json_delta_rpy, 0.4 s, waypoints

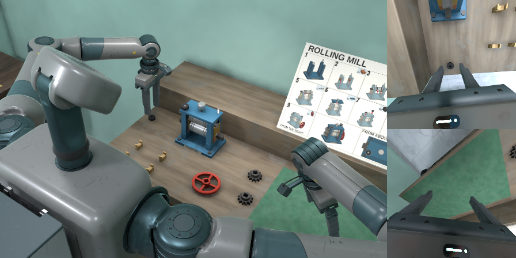R 506 -404 118, 25 -23 -94, 68 73 1, 120. L 691 329 65, -1 0 -100, -100 -8 1, 51. Base. Camera -285 -490 1008, 65 42 -64, 55 -84 1

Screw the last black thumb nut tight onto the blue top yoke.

{"right": {"position": {"x": -0.4, "y": -0.1, "z": -0.1}, "rotation": {"roll": -0.2, "pitch": 0.2, "yaw": 0.6}}, "left": {"position": {"x": 2.1, "y": 11.4, "z": -14.7}, "rotation": {"roll": 0.1, "pitch": -0.2, "yaw": 4.4}}, "base": {"forward": -0.1, "left": 0.0, "turn_left": 0.0}}
